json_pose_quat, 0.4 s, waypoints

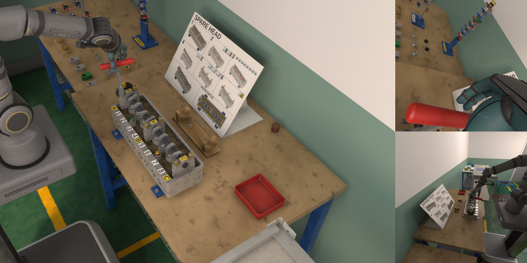R 424 84 280, 1 -1 -100, 71 70 0, 55, tips 13 6 106, 17 73 106, 3 73 105. Base. Camera 29 -981 1101, 39 58 -72, 84 -54 2
{"arm": {"position": [0.424, 0.084, 0.280], "rotation": [0.004, 0.385, 0.923, -0.003], "gripper": 0.055, "thumb": [0.013, 0.006, 0.106], "index": [0.017, 0.073, 0.106], "middle": [0.003, 0.073, 0.105]}, "base": [0.000, 0.000, 0.000]}

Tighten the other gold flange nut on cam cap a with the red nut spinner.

{"arm": {"rotation": [0.003, 0.383, 0.924, -0.002], "gripper": 0.036, "thumb": [0.013, 0.016, 0.105], "index": [0.017, 0.065, 0.106], "middle": [0.003, 0.062, 0.106]}}
